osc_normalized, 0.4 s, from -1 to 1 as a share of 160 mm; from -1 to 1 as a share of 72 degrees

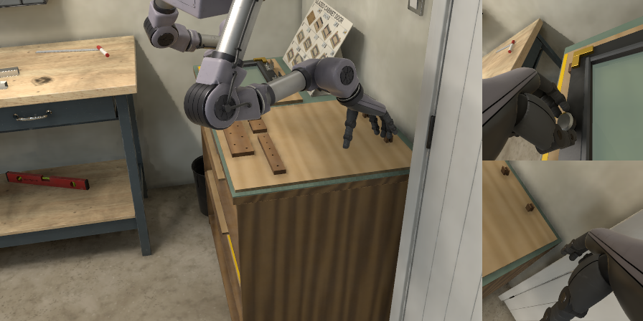R 256 -318 173, -1 -10 -100, 100 5 -2, 96, tips 15 -12 123, 26 105 124, 5 106 125, -16 106 122, -40 102 103. L 303 559 60, 1 0 -100, 19 -98 1, 28, tips 15 -24 124, 22 -68 125, 5 -66 125, -11 -40 66, -27 -38 59. Base. Camera -613 -1240 843, 42 76 -51, 86 -50 -4

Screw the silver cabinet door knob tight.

[0.000, 0.000, 0.000, 0.000, 0.000, 0.000, -1.00, 0.000, 0.000, 0.000, 0.000, 0.000, 0.000, 0.000, 0.000, 0.000, 0.000, 0.000, 0.000, 0.000, 0.000, 0.000, 0.000, -0.002, -0.001, -0.006, 0.002, -0.030, 0.44, -0.001, 0.027, 0.000, -0.003, 0.022, 0.000, 0.000, -0.003, 0.003, 0.000, 0.000, 0.000, 0.000, 0.000, 0.000, 0.000, 0.000, 0.000]
